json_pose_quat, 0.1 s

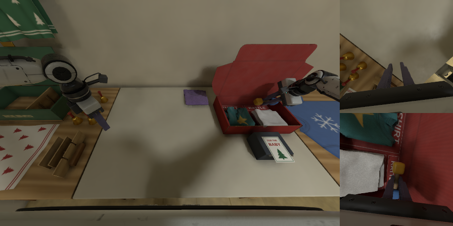R 640 -578 70, 45 0 -89, 89 0 45, 15. L 425 286 142, 0 0 -100, -65 -76 0, 28. Base. Head 0 50. Camera 147 0 551, 64 0 -77, 0 -100 0
{"right": {"position": [0.640, -0.578, 0.070], "rotation": [0.164, 0.686, 0.689, 0.166], "gripper": 0.015}, "left": {"position": [0.425, 0.286, 0.142], "rotation": [0.000, -0.938, 0.346, 0.002], "gripper": 0.028}, "base": [0.000, 0.000, 0.000], "head": [-0.001, 0.871]}

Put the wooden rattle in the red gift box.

{"right": {"position": [0.643, -0.577, 0.065], "rotation": [0.164, 0.686, 0.689, 0.167], "gripper": 0.010}, "head": [-0.002, 0.870]}
